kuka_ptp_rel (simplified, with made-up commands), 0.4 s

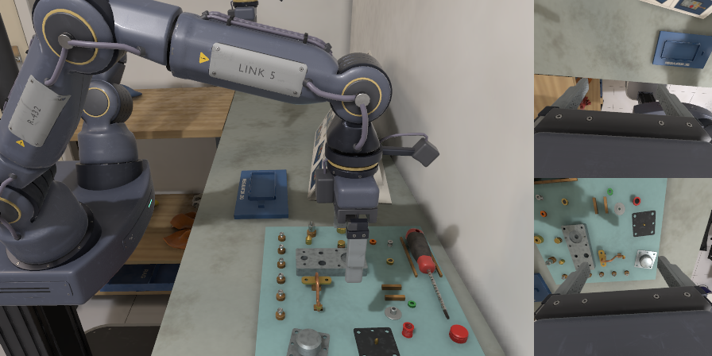R joints -2 41 -13 62 -12 76 -4, 586 -303 996, 0 0 -100, 0 -100 0, 110. L joints 2 7 1 84 -20 88 0, 417 318 1136, 0 0 -100, 0 -100 0, 110. Torso joints 505. Base. Camera 498 -761 1350, -4 88 -47, 100 2 -4

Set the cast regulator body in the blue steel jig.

R: PTP_REL {A1 -5.27, A2 1.91, A3 0.21, A4 5.33, A5 -0.28, A6 -5.07, A7 7.44}
